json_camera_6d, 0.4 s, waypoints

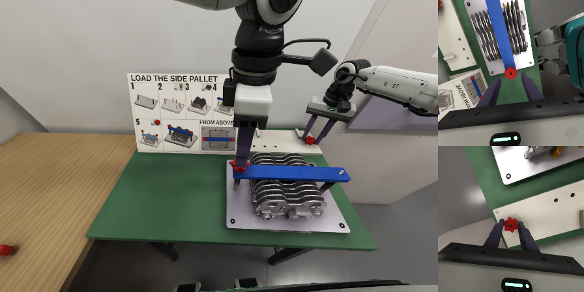R 377 -29 600, 0 70 72, -88 -34 34, 40. L 53 11 342, 0 70 72, -14 71 -69, 57. Base. Head -4 46. Camera 460, 0 -70 -72
{"right": {"position": [0.377, -0.029, 0.600], "rotation": [-0.481, 0.631, -0.608, -0.877, -0.343, 0.337], "gripper": 0.040}, "left": {"position": [0.053, 0.011, 0.342], "rotation": [0.990, 0.099, -0.100, -0.141, 0.710, -0.690], "gripper": 0.057}, "base": [0.000, 0.000, 0.000], "head": [-0.071, 0.800]}

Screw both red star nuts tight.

{"right": {"position": [0.372, -0.047, 0.542], "rotation": [-0.377, 0.666, -0.643, -0.926, -0.268, 0.266], "gripper": 0.030}, "left": {"position": [0.053, 0.011, 0.342], "rotation": [0.990, 0.099, -0.100, -0.141, 0.710, -0.690], "gripper": 0.057}, "base": [0.000, 0.000, 0.000], "head": [-0.071, 0.800]}
